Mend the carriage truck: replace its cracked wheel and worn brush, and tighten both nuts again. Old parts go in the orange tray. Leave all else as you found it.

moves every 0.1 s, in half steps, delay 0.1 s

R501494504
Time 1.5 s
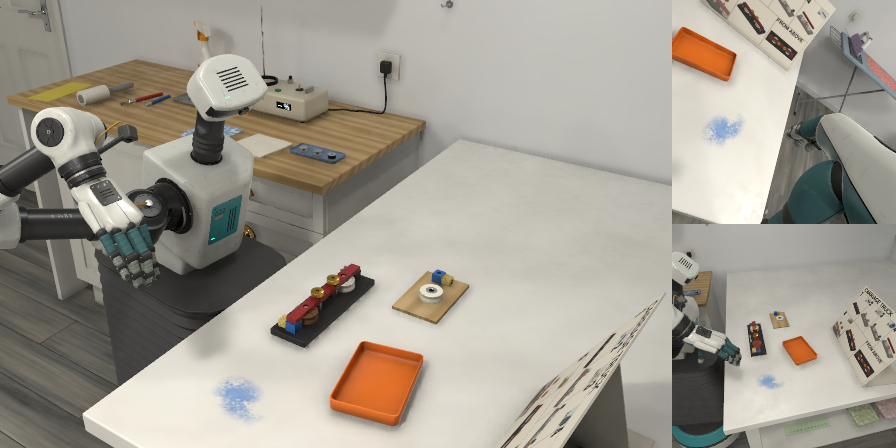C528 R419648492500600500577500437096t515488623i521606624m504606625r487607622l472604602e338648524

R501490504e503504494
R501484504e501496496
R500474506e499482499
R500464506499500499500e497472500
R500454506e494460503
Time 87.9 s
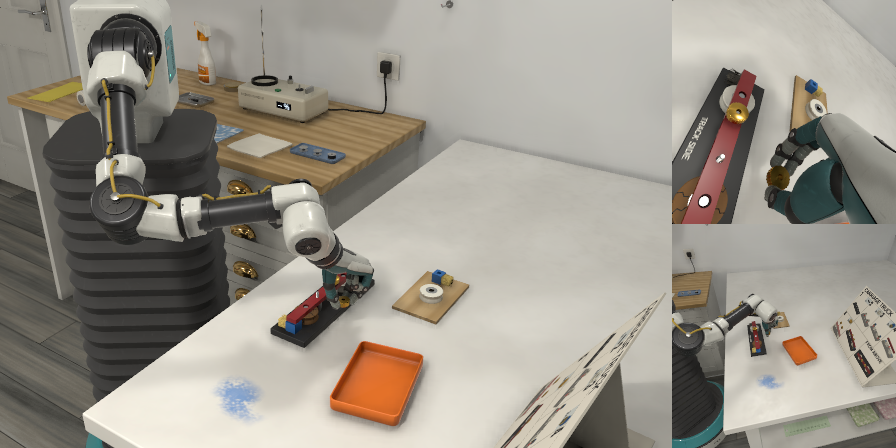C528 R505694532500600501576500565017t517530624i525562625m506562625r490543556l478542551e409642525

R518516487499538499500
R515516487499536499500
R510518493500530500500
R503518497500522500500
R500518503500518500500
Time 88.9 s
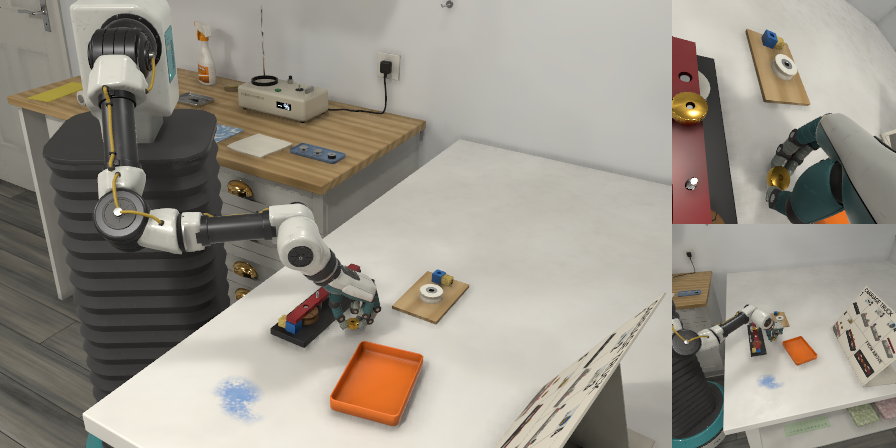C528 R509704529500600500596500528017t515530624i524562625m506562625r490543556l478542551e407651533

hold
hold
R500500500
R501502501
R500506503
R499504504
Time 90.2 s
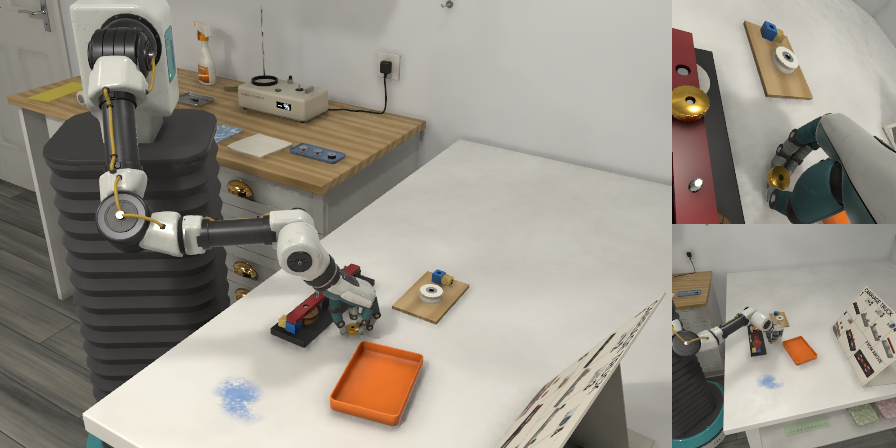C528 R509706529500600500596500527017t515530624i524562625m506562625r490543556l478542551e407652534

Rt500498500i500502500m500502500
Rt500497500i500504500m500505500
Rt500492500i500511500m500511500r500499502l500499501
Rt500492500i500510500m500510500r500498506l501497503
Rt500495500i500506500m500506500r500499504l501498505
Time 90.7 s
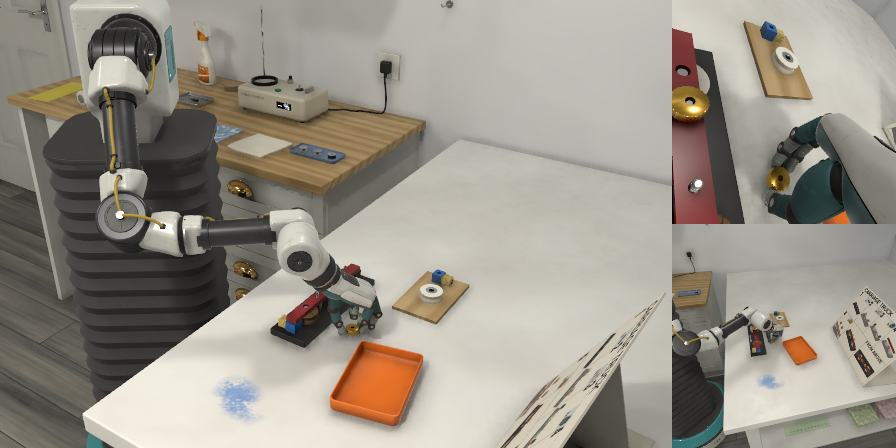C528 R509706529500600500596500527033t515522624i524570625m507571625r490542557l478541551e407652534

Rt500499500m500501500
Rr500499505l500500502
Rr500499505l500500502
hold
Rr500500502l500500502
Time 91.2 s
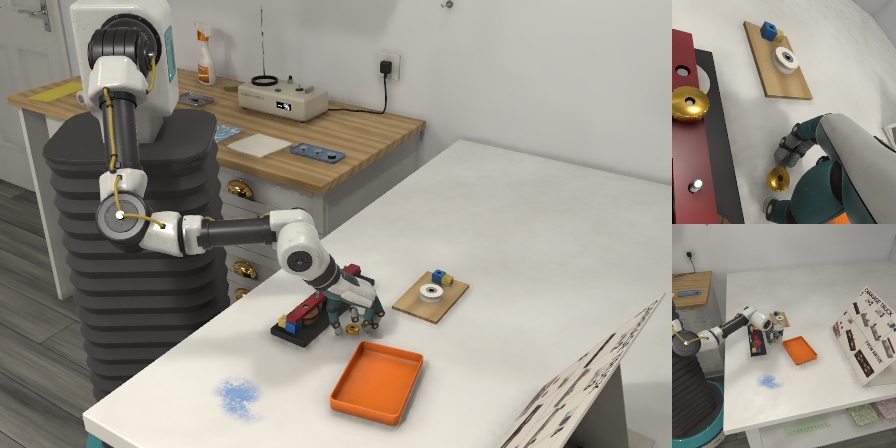C528 R509706529500600500596500527039t515520624i524573625m507573625r490540565l479539557e407652534

hold
R499496501l500500502
R499486501
R499476501
R499470501
R500468503500502500500
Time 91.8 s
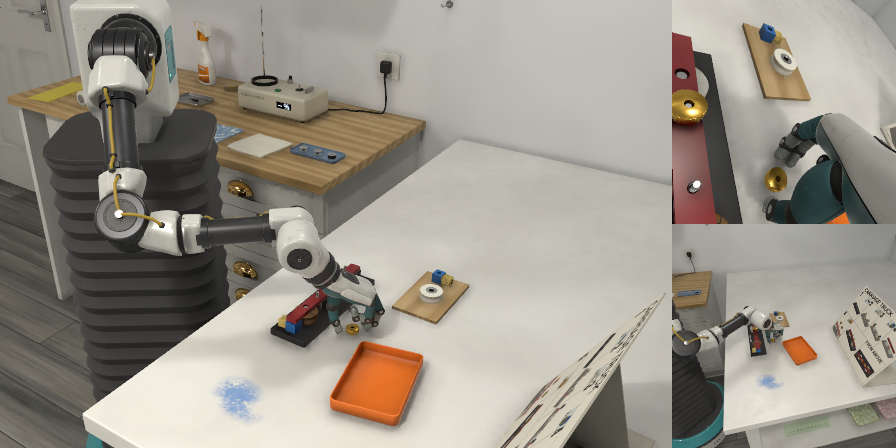C528 R509704529500600500596500527039t515520624i524573625m507573625r490540566l478539559e407650532

R499466507500512500500
R496464513500524500500
R496462516500534500500
R496462516500536500500
R496462516500536500500
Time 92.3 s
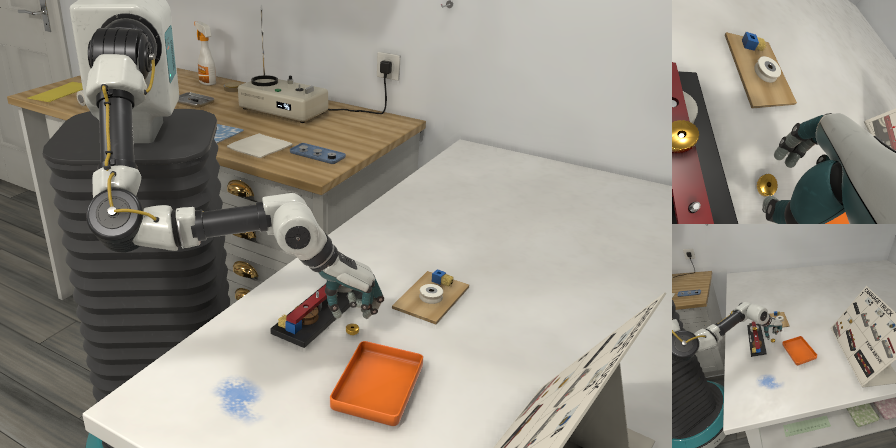C528 R508696531500600500599500511039t515520624i524573625m507573625r490540566l478539559e404650531

R496468516499534501500
R494478520499536501500
R493488524500538500500
R490494527500540500500
R492494528500540500500
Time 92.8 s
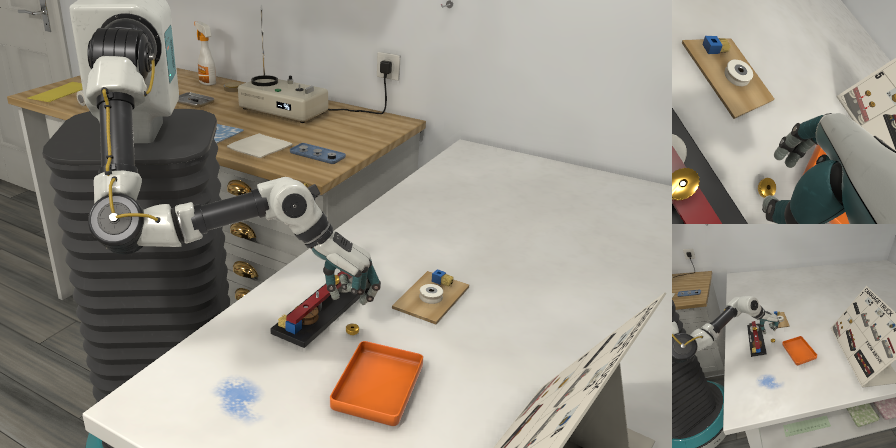C528 R507691535500600500598500480039t515520624i524573625m507573625r490540566l478539559e403656538

R492494528499540501500
R492494528499540501500
R489496528499540501500
R489494528500540500500
R489496528500540500500
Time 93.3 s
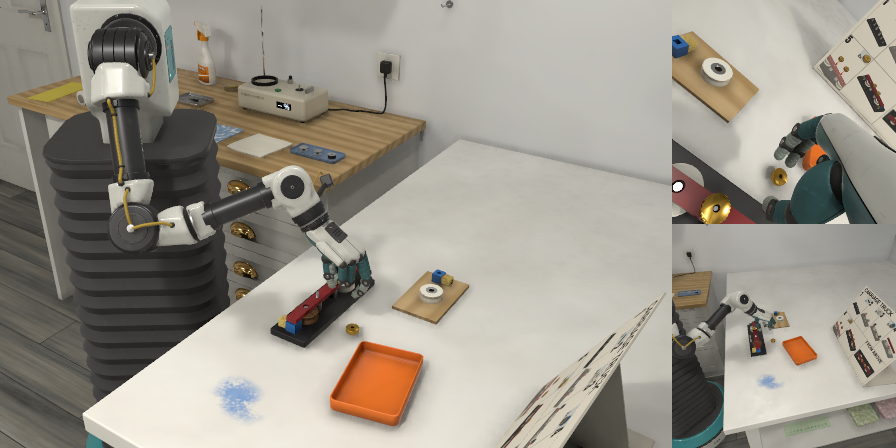C528 R504690541500600500586500449039t515520624i524573625m507573625r490540566l478539559e407667556

R490496527500540500500
R490498527499540501500
R490498527499540501500
R490496527499540501500
R490496527500540500500
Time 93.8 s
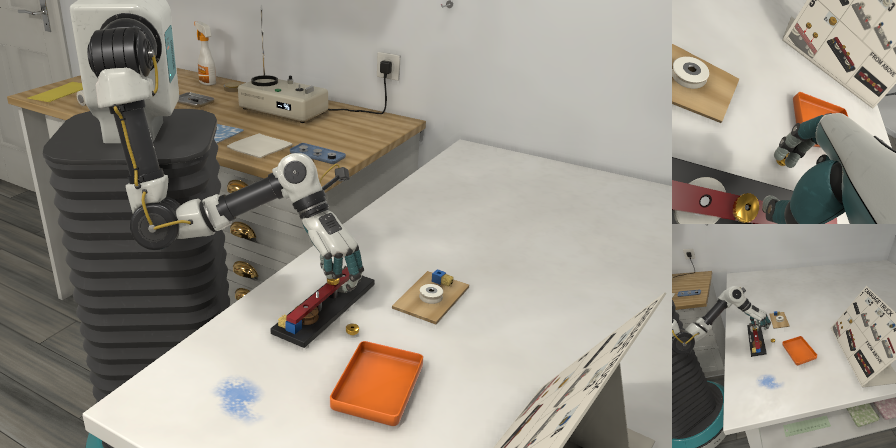C528 R502690547500600500564500423039t515520624i524573625m507573625r490540566l478539559e412672573

R490496527500540500500
R490496527500540500500
R492494526499540501500
R492494523499540501500
R493498516500538500500
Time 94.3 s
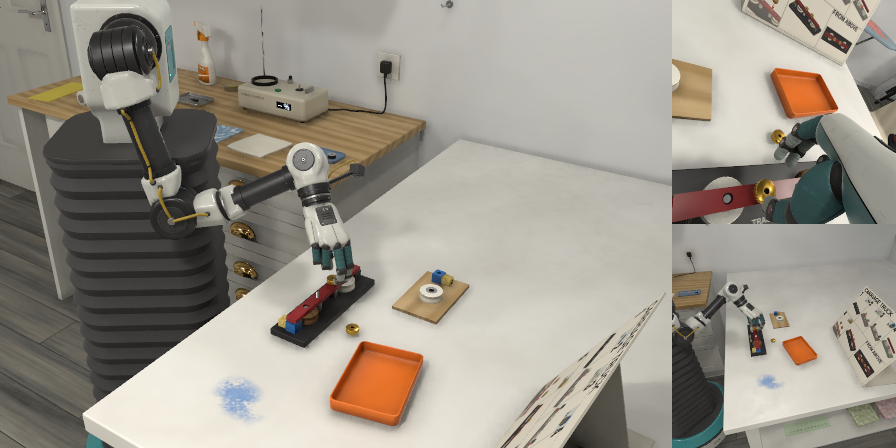C528 R500689553500600500535500406039t515520624i524573625m507573625r490540566l478539559e419672587

R494504509500536500500
R497506503500534500500
R499506501501532501500
R500502503500522500500
hold
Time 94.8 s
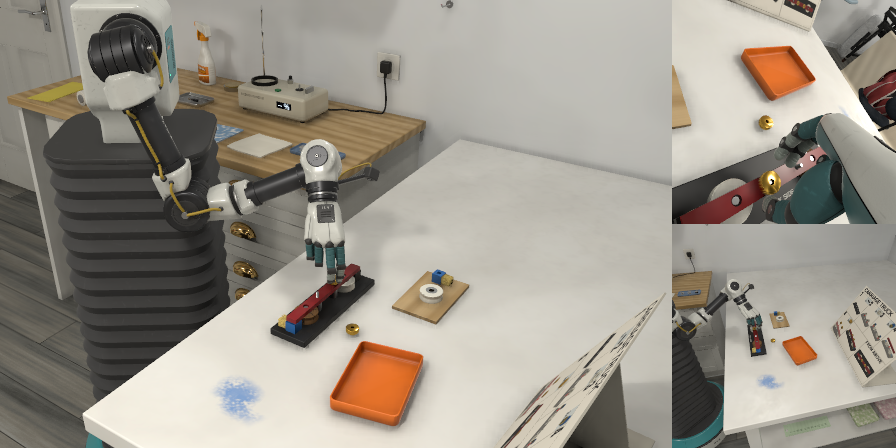C528 R499690555500600500506500400039t515520624i524573625m507573625r490540566l478539559e423670590

hold
hold
R497504500500500500500
R496512501500502500500
R497520503500504500500
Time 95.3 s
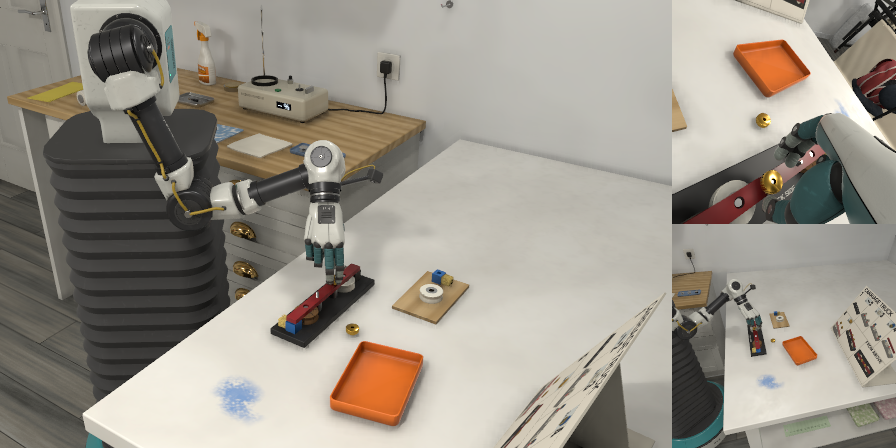C528 R499692555500600500504500400039t515520624i524573625m507573625r490540566l478539559e423670590

R500518503500506500500
R500510503
hold
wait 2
Rt500505500i500496500m500495500
hold
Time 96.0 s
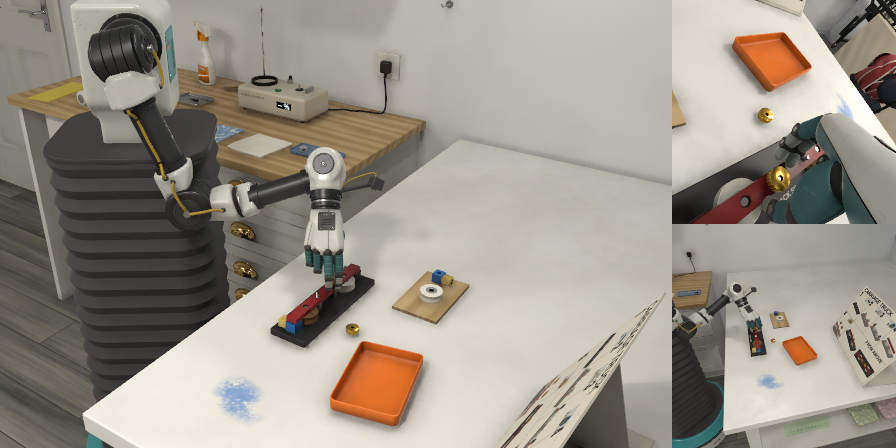C528 R499695555500600500501500400038t515520624i524573625m507573625r490540566l478539559e423670590

Rt500505500i500496500m500495500
R499498501t500504500i500496500m500495500
Rt500504500i500496500m500495500
Rt500504500i500496500m500495500
Rt500499500i500496500m500495500
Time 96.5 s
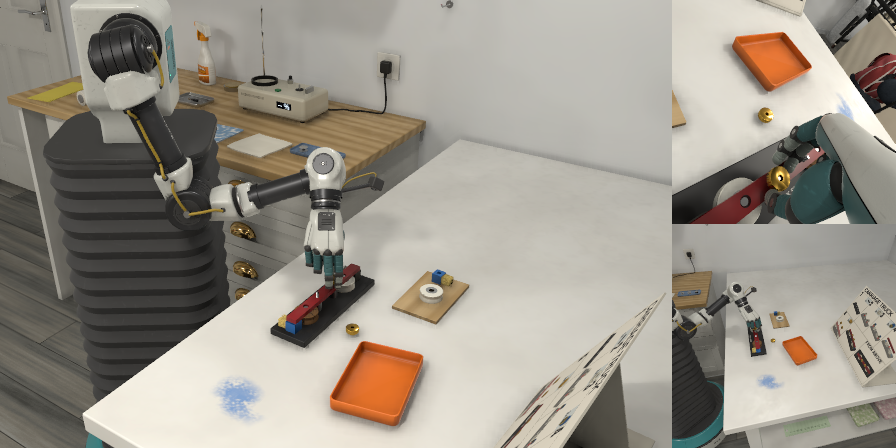C528 R499695555500600500501500400023t515527624i524566625m507564625r490540566l478539559e423670590

Ri500496500m500499500
R499498501500492500500i500496500
R499498501500476500500
R499498501500464500500t501512497i499496498m499493497r500500499l501500499
R499498501500458500500t502522494i498492497m499489496r500500497l501500497
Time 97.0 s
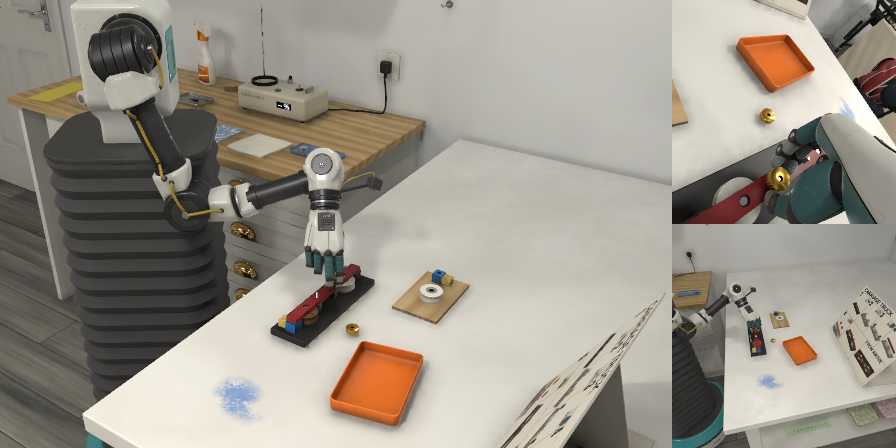C528 R499695555500600500511500401022t515526624i524562625m506563625r490540566l478539559e420671589

R500496503500456500500t502519494
R500496503500456500500t501521493i498491497m500491496r500500497l501500497
R500496503500456500500r500500497
R500496503499458499500t500520494i499490497m500490496l500500498
R499496501499458499500r500500497l500500498
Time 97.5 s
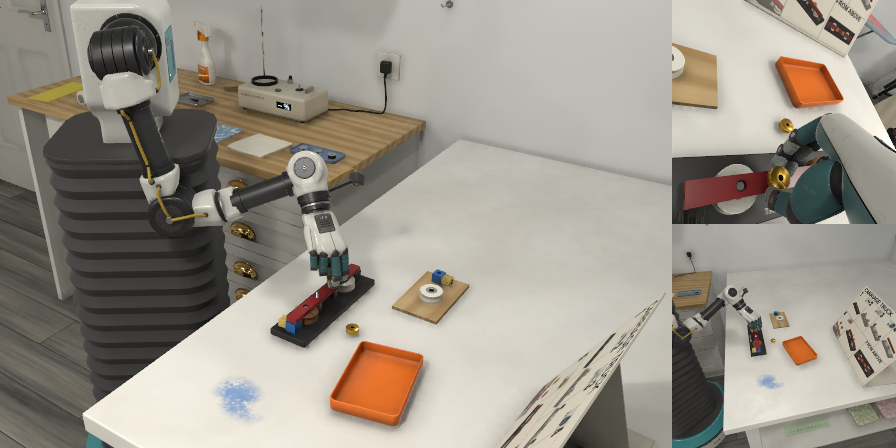C528 R499695555499600500545501411017t516529624i523562625m506561625r490540561l479539555e412673585

R499496501500458500500
R499496501500456500500r500501497l500501498
R499496501500458500500
R499496501501458499500t500520494r500501498
R499496501501458499500t500521493i498490496m500490495r500501498l500501499
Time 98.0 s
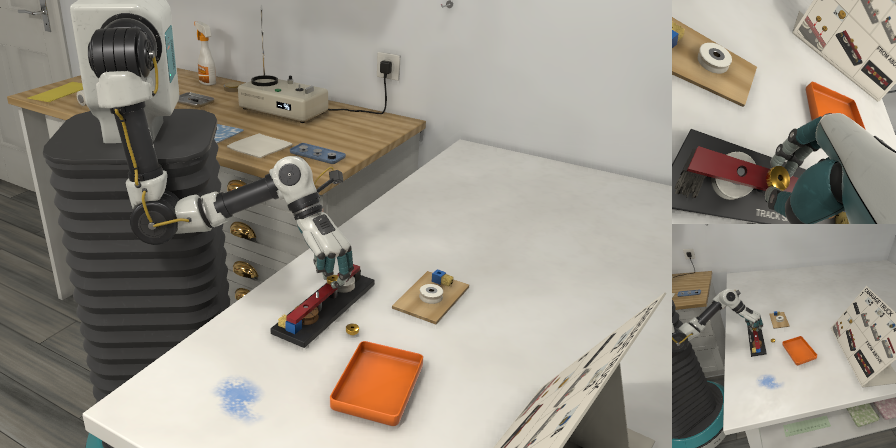C528 R499695555500600500573500432017t516529624i524562625m506561625r490541558l479540552e405673577

R499496501500456500500t500524491i497488495m500488494
R499496501500456500500t500527490i497487495m499487494r500501499l500501499
R499496501500458500500t500528489i497486495m499486493r499502499l500501499
R497496503500458500500
R497496503500458500500
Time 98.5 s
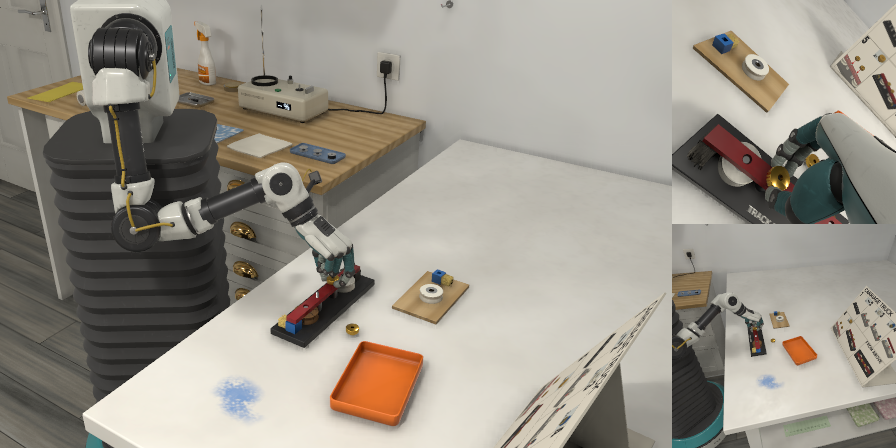C528 R499695555500600500592500462017t516529624i523562625m506561625r490543556l478542551e400671564

R499496501500456500500
R499496501500456500500
R499496501500456500500
R499496501501458501500
R497496500501458501500
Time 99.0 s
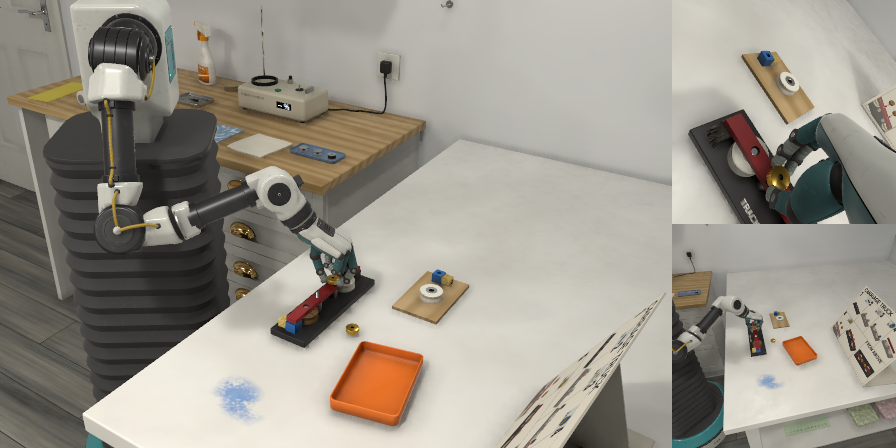C528 R499695555500600499600500498017t515530624i523562625m507561625r490543556l478542551e397664549

R497496500500458500500
R499496501501458499500
R500496500500458500500
R500496500501458501500
R499496501500456500500
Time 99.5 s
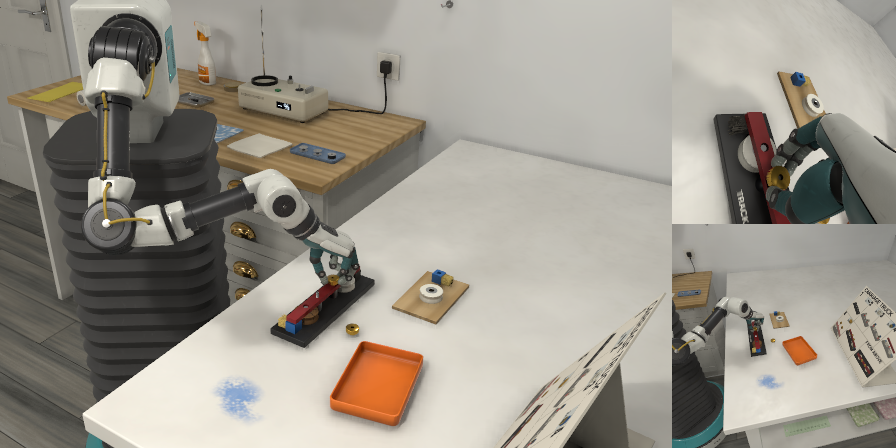C528 R499695555500600500595500532017t515530624i523562625m507561625r490543556l478542551e398656538

R499496501500458500500
R500496500500458500500
R500496500501458501500
R499496501500456500500
R499496501500456500500
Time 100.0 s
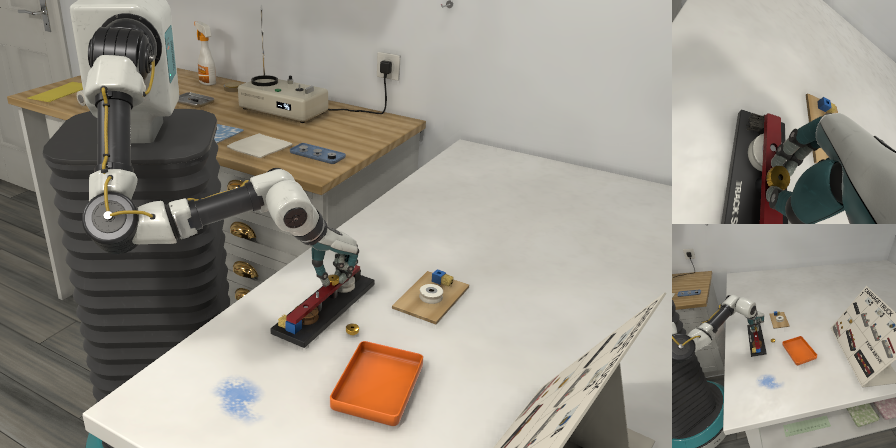C528 R499695555500600500578500563017t515530624i523562625m507561625r490543556l478542551e403651532

R500496500500456500500
R499496499499458501500t500524492i498487496m499486494
R499496501499458501500t500525490i498486495m499485493
R499496501500458500500t500527490
R500496500501458501500
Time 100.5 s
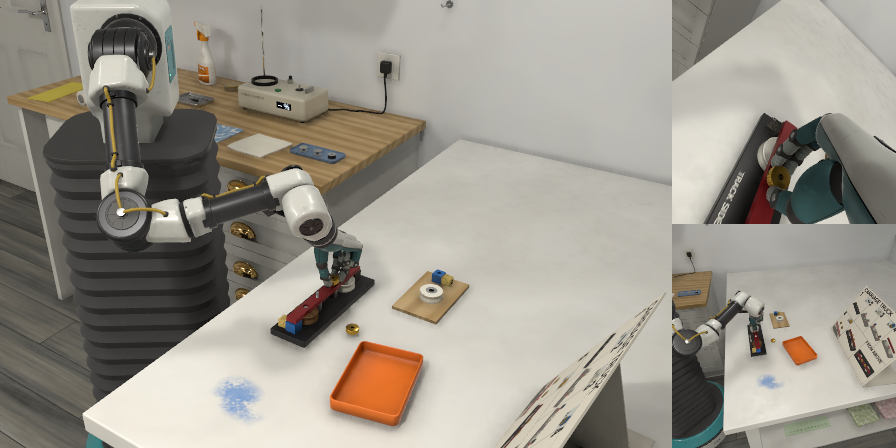C528 R499695555500600500550500587017t514530624i524562625m506562625r490543556l478542551e411651533

R500496500500458500500t500520493i498490496m499488494
R499496501499458501500t500521493i498489496m499487494
R499496501499458501500t501524491i498488495m499486493
R500496500499458501500t501527490i498486495m500484493
R500496500500458500500t501524491i498488496m500486494
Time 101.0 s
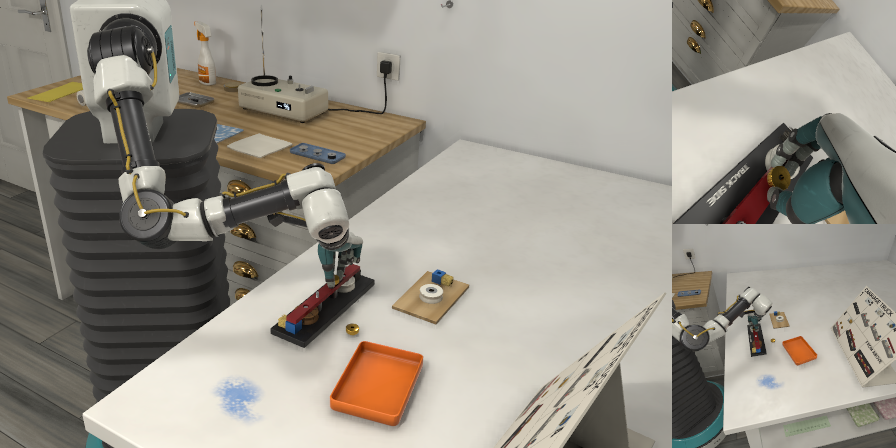C528 R499695555500600500517500599017t514530624i524562625m505561625r490543556l478542551e421653539

R500496500500460500500t501525490i498487495m500485493
R500496500500460500500t502526489i497486495
R499496501499466501500
Rt502526490m500484492
hold
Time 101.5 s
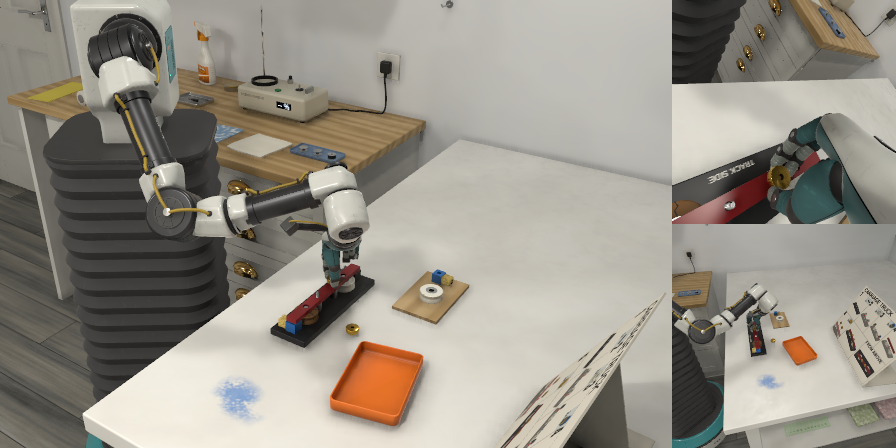C528 R499695555500600501486499599017t514530623i524562625m505562625r490543556l478542551e429653545

Rt500519494i498489497m500488495
Rt501521493i498489496m500487494
Rt501517495i499491497m500490496
Rt500506499i500497499m500496499
Rt500499500i500501500m500501500
